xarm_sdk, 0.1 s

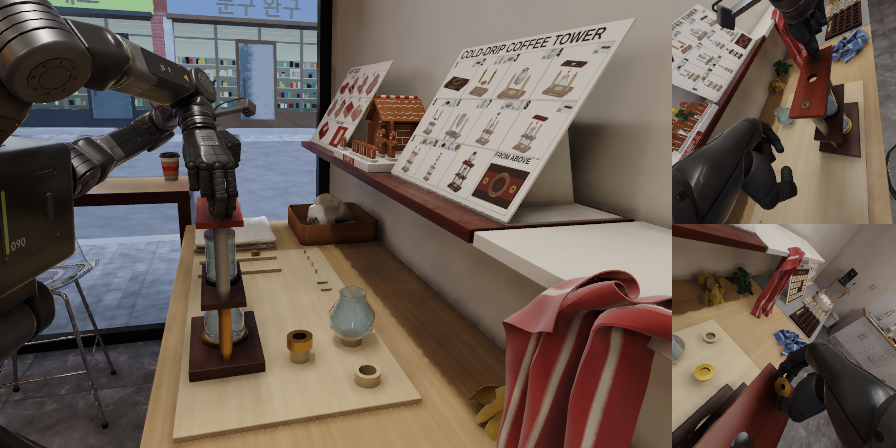R 437 -13 1091, 0 0 -100, 50 -86 1, 20, tips 7 28 124, 24 62 125, 5 64 125, -10 41 57, -22 41 51. L 362 253 1093, 0 0 -100, -82 57 0, 11, tips 17 -28 107, 17 -65 108, 7 -43 74, -10 -40 66, -22 -39 59. Base. Camera 642 -770 1281, 0 96 -27, 100 1 2
right.set_servo_cartesian([437.2, -13.1, 1090.8, 179.7, 0.0, 30.3])
right.set_gripper_position(175)
right.move_thumb(7.1, 28.1, 123.6)
right.move_index(24.1, 61.6, 124.8)
right.move_middle(4.9, 64.1, 125.0)
right.move_ring(-10.3, 41.4, 56.6)
right.move_little(-21.6, 41.3, 51.3)
left.set_servo_cartesian([362.0, 253.2, 1093.4, 180.0, 0.0, -125.0])
left.set_gripper_position(98)
left.move_thumb(17.1, -28.1, 106.5)
left.move_index(17.4, -65.3, 108.0)
left.move_middle(6.5, -43.1, 73.9)
left.move_ring(-9.6, -40.2, 65.7)
left.move_little(-21.6, -39.1, 59.2)
base.move(0.0, 0.0, 0.0)

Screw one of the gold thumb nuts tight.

right.set_servo_cartesian([436.1, -14.2, 1091.3, 179.7, 0.0, 33.3])
right.set_gripper_position(42)
right.move_thumb(14.1, 40.1, 120.6)
right.move_index(23.1, 56.6, 122.8)
right.move_middle(5.9, 58.1, 123.0)
right.move_ring(-10.5, 41.5, 56.5)
right.move_little(-20.8, 40.5, 51.9)
left.set_servo_cartesian([361.3, 253.2, 1093.6, 179.9, 0.0, -125.0])
left.set_gripper_position(101)
left.move_thumb(17.0, -28.2, 106.5)
left.move_index(17.1, -65.0, 108.0)
left.move_middle(6.5, -43.3, 73.6)
left.move_ring(-9.7, -40.1, 65.7)
left.move_little(-21.4, -39.1, 59.3)
